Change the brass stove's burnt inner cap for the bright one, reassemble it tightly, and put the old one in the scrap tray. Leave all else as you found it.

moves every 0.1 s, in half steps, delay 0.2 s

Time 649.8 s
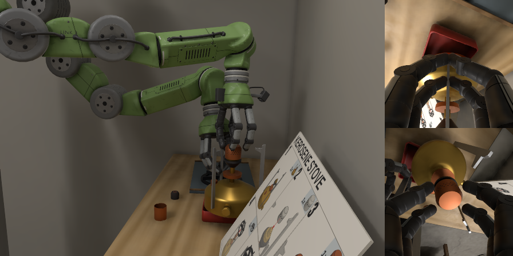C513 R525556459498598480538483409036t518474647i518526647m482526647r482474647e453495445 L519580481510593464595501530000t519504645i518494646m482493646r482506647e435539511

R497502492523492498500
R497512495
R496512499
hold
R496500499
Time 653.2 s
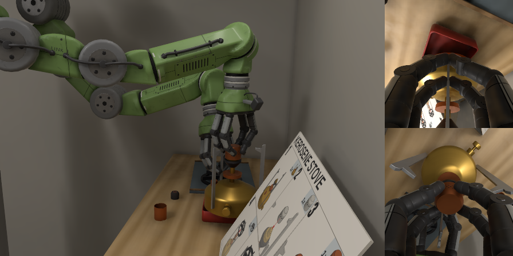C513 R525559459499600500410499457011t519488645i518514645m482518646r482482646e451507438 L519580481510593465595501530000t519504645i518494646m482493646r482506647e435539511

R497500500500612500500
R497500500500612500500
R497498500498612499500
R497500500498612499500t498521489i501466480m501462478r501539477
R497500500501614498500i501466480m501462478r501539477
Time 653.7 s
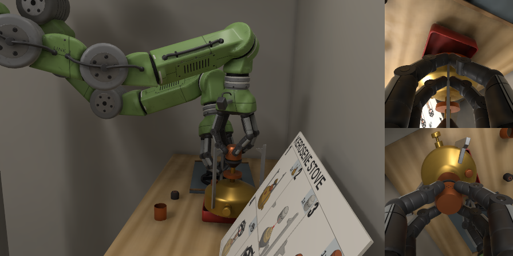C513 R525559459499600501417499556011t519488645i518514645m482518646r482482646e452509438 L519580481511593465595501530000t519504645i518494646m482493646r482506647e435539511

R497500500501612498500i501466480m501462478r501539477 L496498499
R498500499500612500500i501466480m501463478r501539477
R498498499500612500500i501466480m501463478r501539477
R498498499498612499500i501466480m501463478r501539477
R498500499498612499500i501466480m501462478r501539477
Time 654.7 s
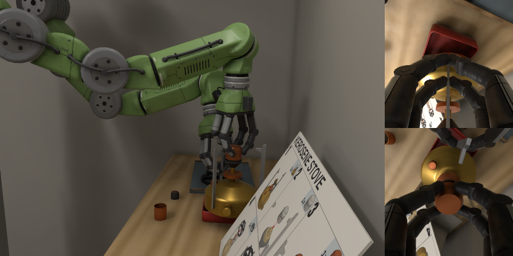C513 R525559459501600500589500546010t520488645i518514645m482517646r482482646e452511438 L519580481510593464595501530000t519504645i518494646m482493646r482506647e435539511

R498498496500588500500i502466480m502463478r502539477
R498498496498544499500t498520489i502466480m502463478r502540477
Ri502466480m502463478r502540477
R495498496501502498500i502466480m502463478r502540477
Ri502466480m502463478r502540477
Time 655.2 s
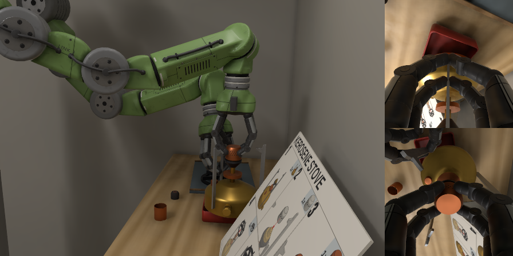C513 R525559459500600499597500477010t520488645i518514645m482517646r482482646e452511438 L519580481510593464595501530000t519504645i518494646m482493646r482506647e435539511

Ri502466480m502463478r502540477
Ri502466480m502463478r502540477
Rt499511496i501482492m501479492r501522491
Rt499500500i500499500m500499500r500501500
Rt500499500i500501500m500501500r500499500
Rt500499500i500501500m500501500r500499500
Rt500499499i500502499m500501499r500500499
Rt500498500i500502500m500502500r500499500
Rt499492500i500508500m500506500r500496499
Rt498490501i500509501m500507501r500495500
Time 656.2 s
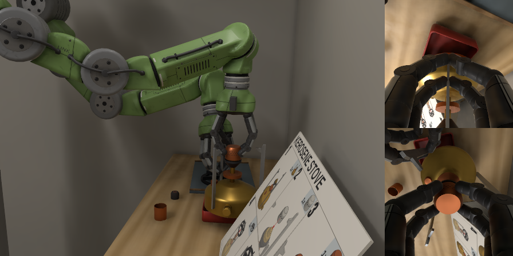C513 R525559459501600500597499476016t520485645i518516646m482520646r482479647e452511438 L519580481510593464595501530000t519504645i518494646m482493646r482506647e435539511

Rt498490501i500508501m500504501r500496500
Rt499496501i500503501m500500501r500499500
Rt500500501m500499500r500501500
Rt500502500i500499500
R496492499500494500500
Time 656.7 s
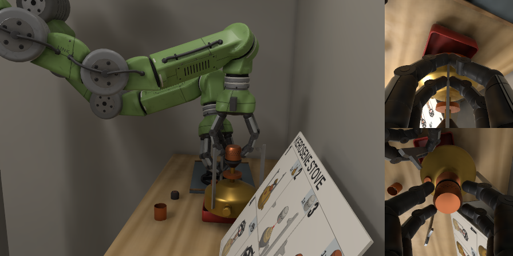C513 R525559458501600500597499476036t518474647i518525647m482525647r482474646e452512438 L519580481510593464595501530000t519504645i518494646m482493646r482506647e435539511

R496482499500488500500
R497482497500464500500
R496490499500428500500
R496496499500404500500
R496498499500396500500
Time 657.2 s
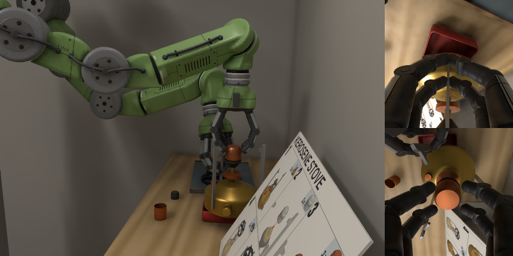C513 R525557459501600500600499505034t518475646i518525647m482525647r482475646e452510438 L519580481510593464595501530000t519504645i518494646m482493646r482506647e435539511

R497498497500396500500
R496498499500396500500
R494498498500394500500
R496496499500394500500
R496496499500394500500
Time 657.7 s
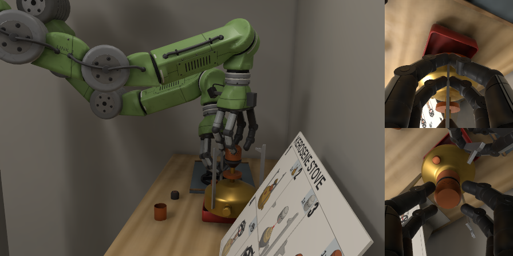C513 R525557459501600500553499585034t518475646i518525647m482525647r482475646e452509438 L519580481510593464595501530000t519504645i518494646m482493646r482506647e435539511

R496498499498396499500
R496498499498396499500
R496498499500394500500
R497498497500394500500
R497498497500396500500
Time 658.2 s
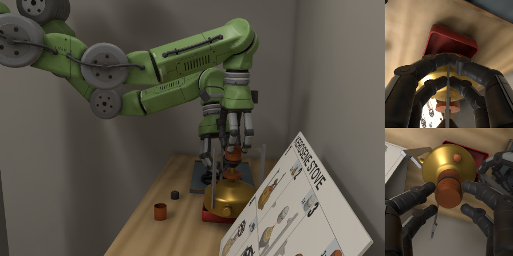C513 R525557459500600500460500592033t518475646i518525647m482525647r482475646e452508438 L519580481510593464595501530000t519504645i518494646m482493646r482506647e435539511

R496496499500396500500e501496498
R494496498500394500500
R494498498500394500500
R496498499500396500500
R496504499500410500500
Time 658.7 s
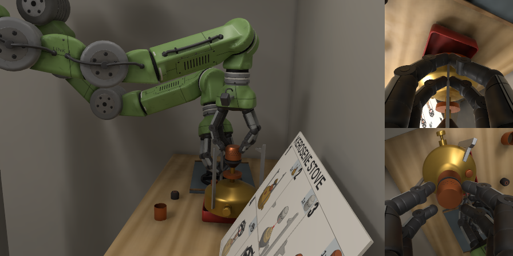C513 R525556459500600501404500528033t518475646i518525647m482525647r482475646e451507438 L519580481510593464595501530000t519504645i518494646m482493646r482506647e435539511

R497510497500436500500
R497512497501464498500
R497506497501486498500
hold
R496498499500500500500
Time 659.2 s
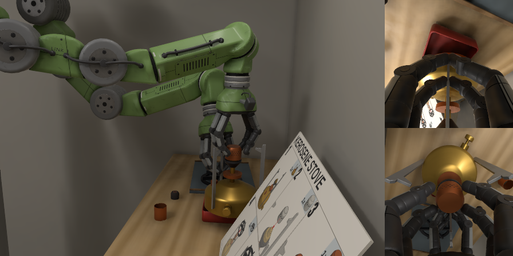C513 R525559459499600501405500469033t518475646i518525647m482525647r482475646e451506438 L519580481510593464595501530000t519504645i518494646m482493646r482506647e435539511

hold
Rt500505500i500495500m500495500r500505500
R494498498
Rt500505500i500495500m500495500
Rt500505500i500495500m500494500r500505500
Rt500505500i500495500m500494500r500505500
Rt501500500i500495500m500499500r500501500
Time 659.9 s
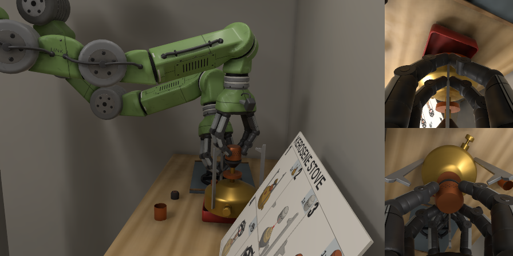C513 R525559459499600501405500468024t518481646i518520647m482520647r482480646e451507438 L519580481510593464595501530000t519504645i518494646m482493646r482506647e435539511

Rt500509496i500486494m500484493r500514494
Rt500520491i500472486m500470485r500528486
R497498497500524500500t500527485i500463477m500461476r500538477
R497496497500568500500t500526486i500464479m500463478r500537479
R497496497500600500500m500464479
R497496497500610500500t498524488
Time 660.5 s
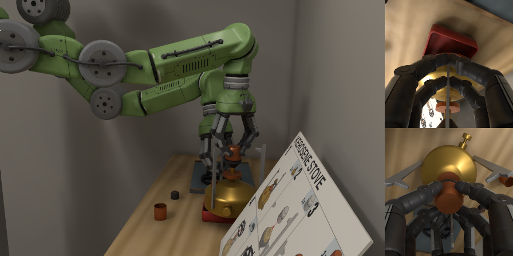C513 R525559459499600501400499490014t520485645i518515645m482516645r482483645e451507438 L519580481510593464595501530000t519504645i518494646m482493646r482506647e435539511

R497496497498612499500t498523488
R497496497498612499500
R496496499500612500500
R497496497500612500500
R497496497500612500500
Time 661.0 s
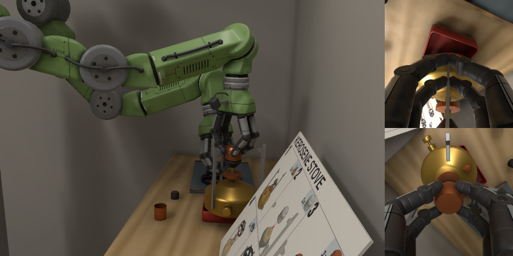C513 R525559459500600501440499580014t519485645i518516645m482516646r482484645e451510438 L519580481510593464595501530000t519504645i518494646m482493646r482506647e435539511

R496494499500612500500
R496494499498612499500
R497494497498612499500
R495494496501612498500
R494494498501612498500
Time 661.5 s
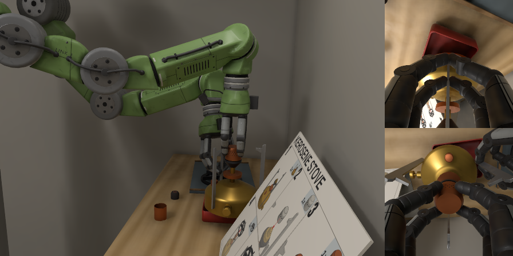C513 R525559459501600500537500593014t519485645i518516645m482516646r482484645e451511438 L519580481510593464595501530000t519504645i518494646m482493646r482506647e435539511

R496494499500610500500
R496494499500610500500
R496494499500612500500
R494494498500612500500
R494494498500586500500
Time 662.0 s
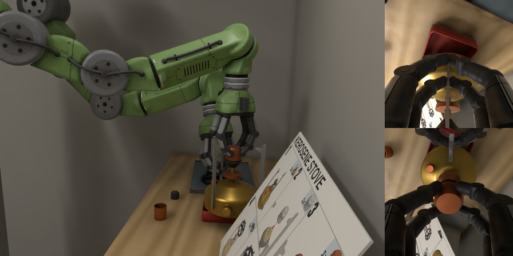C513 R525559459501600499596499526014t519485645i518516645m482516646r482484645e451512438 L519580481510593464595501530000t519504645i518494646m482493646r482506647e435539511

R497494497501544498500
hold
R494494498t498518492i501472486m501471486r501528486
R494494498500500500500t498516493i501475488m501474488r501525488
Ri501474488m501474488r501525488
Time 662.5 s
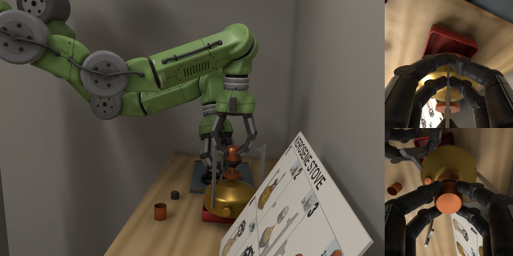C513 R525559458501600499597499477014t519485645i518516645m482516646r482484645e451512438 L519580481510593464595501530000t519504645i518494646m482493646r482506647e435539511

Rt499509497i501486495m501486495r501514495
R496494499t500501500i500499500m500499500r500501500
Rt500500499i500501500m500501500r500499500
Rt500499499i500501499r500499499
Rt500499499i500501499m500501499r500499499
Rt500498499i500502499m500502499r500498499
Rt500495500i500505500m500505499r500496500
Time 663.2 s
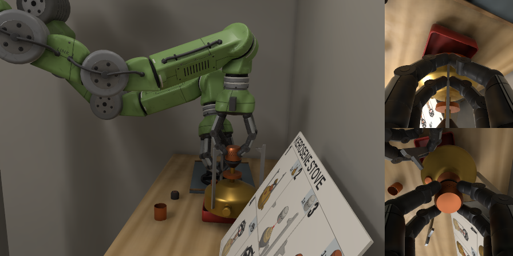C513 R525559458500600499597499476020t519482646i518518646m482519647r482481646e451512438 L519580481510593464595501530000t519504645i518494646m482493646r482506647e435539511

Rt499494501i500506501m500506500r500495501
Ri500504501m500504501
Rr500498501
hold
hold
R496494499500496500500
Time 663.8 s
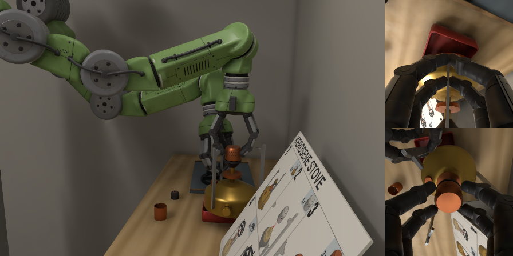C513 R525559459500600499597499476032t518476646i518524647m482525647r482475647e451512438 L519580481510593464595501530000t519504645i518494646m482493646r482506647e435539511

R496486499500488500500
R496484499500464500500
R496490499500430500500
R496494499500406500500
R496498499500398500500
R497498497500396500500
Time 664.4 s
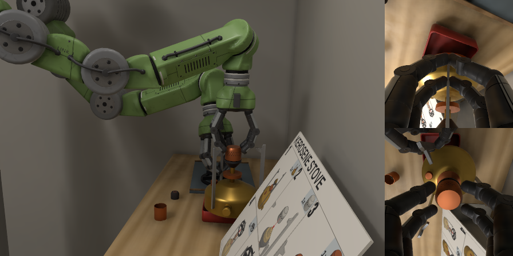C513 R525557459501600500600499504033t518476646i518524647m482525647r482475647e452511438 L519580481510593464595501530000t519504645i518494646m482493646r482506647e435539511

R495498496500398500500
R497498497500396500500
R496498499500396500500
R496498499500398500500
R496498499501398498500
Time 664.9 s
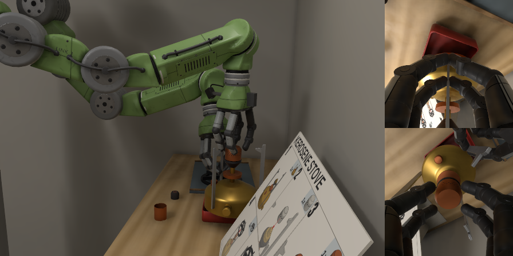C513 R525557459501600500555500584033t518476646i518524647m482525647r482475647e452510438 L519580481510593464595501530000t519504645i518494646m482493646r482506647e435539511

R496498499500396500500
R497496497498396499500
R496498499500398500500
R494498498500398500500
R497496497500396500500
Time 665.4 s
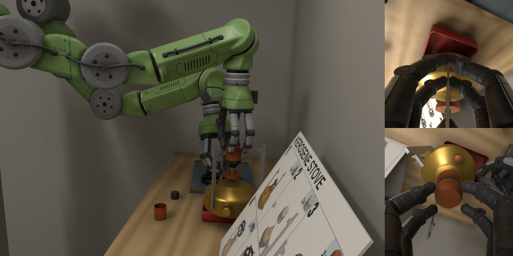C513 R525557459500600501463500593033t518476646i518524647m482525647r482475647e452508438 L519580481510593464595501530000t519504645i518494646m482493646r482506647e435539511

R497498497500396500500
R496498499500398500500e501500498 Le504496501
R494498498501398498500
R496498499501396498500
R494498498500398500500
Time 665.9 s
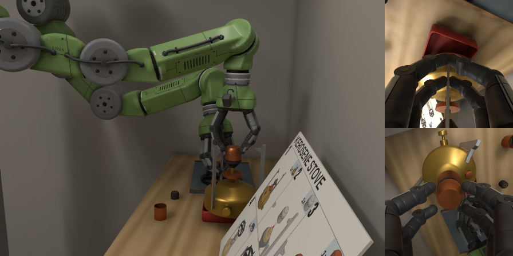C513 R525557459499600501403499525033t518476646i518524647m482525647r482475647e451507438 L519580481510593464595501530000t519504645i518494646m482493646r482506647e435539511

R496496499498398499500
R496498499500396500500
R496504499500410500500
R497510497501438498500
R496512499500464500500
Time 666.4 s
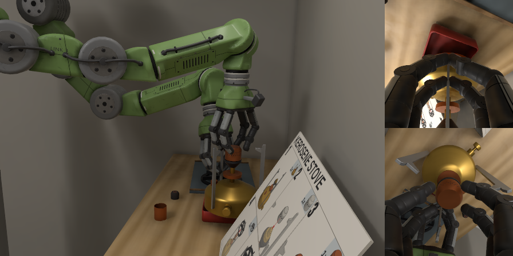C513 R525557459499600500430499429033t518476646i518524647m482525647r482475647e451505438 L519580481510593464595501530000t519504645i518494646m482493646r482506647e435539511

hold
hold
R497498497501500498500
hold
hold
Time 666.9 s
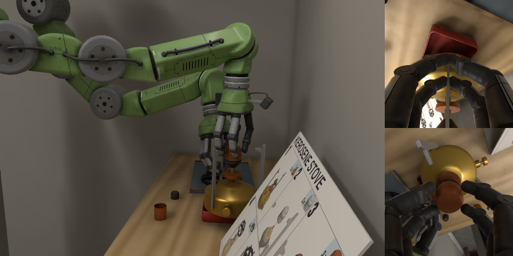C513 R525559459499600500448499415033t518476646i518524647m482525647r482475647e451505437 L519580481510593464595501530000t519504645i518494646m482493646r482506647e435539511

R496498499t500504500i500495500m500495500r500505500
hold
Rt500504500i500495500m500495500r500505500
Rt500504500i500495500m500495500r500505500
Rt500504500i500495500m500495500r500505500
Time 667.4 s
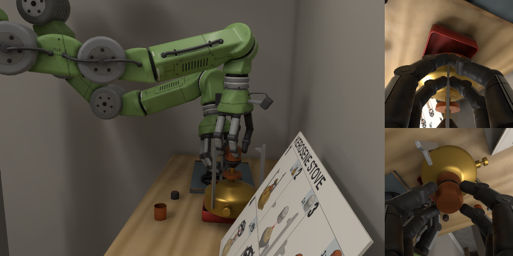C513 R525559459499600500448500415027t518479646i518521647m482522647r482478647e450505437 L519580481510593464595501530000t519504645i518494646m482493646r482506647e435539511

Rt500504501i500499500m500500499r500501500
Rt500505499i500491497m500491497r500509497
Rt500515493i500476489m500475489r500524489
Rt500522488i500465481m500465482r500535481
Rt500517491i500473486m500472486r500528486
R496496499500524500500m500474488
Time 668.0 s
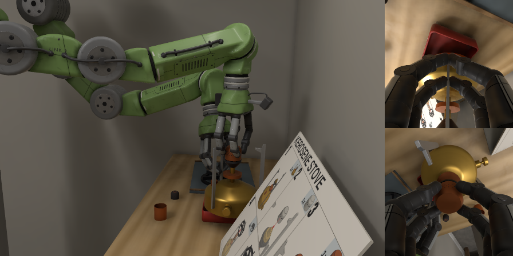C513 R525559459499600500448500415016t519484646i518516646m482517646r482482646e450505437 L519580481510593464595501530000t519504645i518494646m482493646r482506647e435539511

R496496499500566500500t499515493i500474487
R497496500500596500500
R497496500500606500500t499517492i500472486m500473486r500529485
R497496500498608499500t499519491i500469484m500469484r500533483
R497496500500608500500t499522489i500466480m500466481r500536480
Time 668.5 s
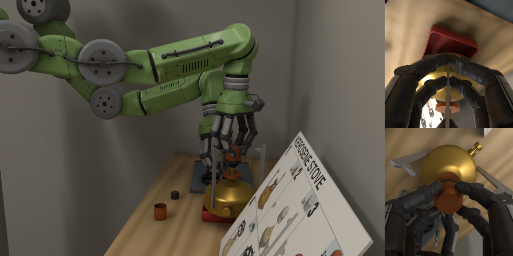C513 R525559459499600501413499451015t520485645i518515646m482516646r482483646e451507437 L519580481510593465595501530000t519504645i518494646m482493646r482506647e435539511

R497496500500608500500t499523488i500464479m500464480r500537479
R497496497500608500500m500464479
R496496499498606499500t498522488
R496496499498608499500
R497496497500608500500
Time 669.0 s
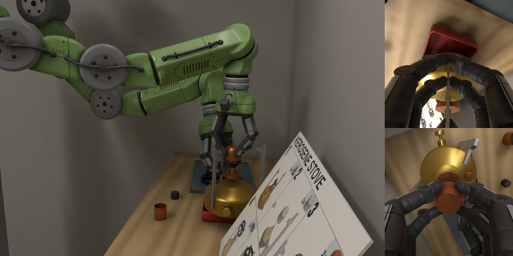C513 R525560459500600501416499555014t520486645i518515646m482516646r482483646e451509438 L519580481510593464595501530000t519504645i518494646m482493646r482506647e435539511

R497496497500608500500
R497496497500608500500
R497496497500608500500
R497496497500608500500
R497496497500608500500
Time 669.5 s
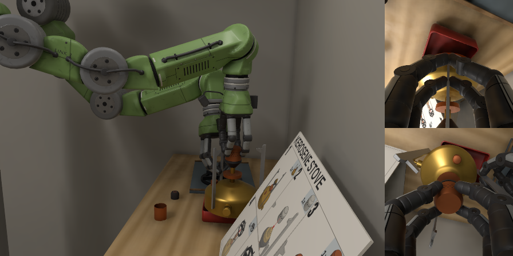C513 R525560459500600501491499600014t520485645i518515646m482516646r482483646e451511438 L519580481510593464595501530000t519504645i518494646m482493646r482506647e435539511

R496496499500598500500
R496496499500582500500
R497496497500566500500
R497496497500556500500
R495496496500546500500
